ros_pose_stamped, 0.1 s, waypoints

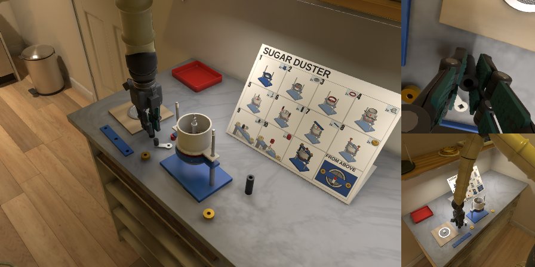R 634 -245 47, 0 0 -100, 86 -51 0, 15. Base. Camera -46 -654 680, 72 25 -65, 33 -94 0
pose: {position: {x: 0.6343, y: -0.2451, z: 0.0467}, orientation: {x: 0.870, y: 0.492, z: 0.000, w: 0.002}}
gripper: {position: 0.0147}
base: {forward: 0.0000, left: 0.0000, turn_left: 0.000}

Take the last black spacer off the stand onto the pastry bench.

pose: {position: {x: 0.6343, y: -0.2451, z: 0.0447}, orientation: {x: 0.870, y: 0.492, z: 0.002, w: 0.000}}
gripper: {position: 0.0549}
base: {forward: 0.0000, left: 0.0001, turn_left: 0.000}
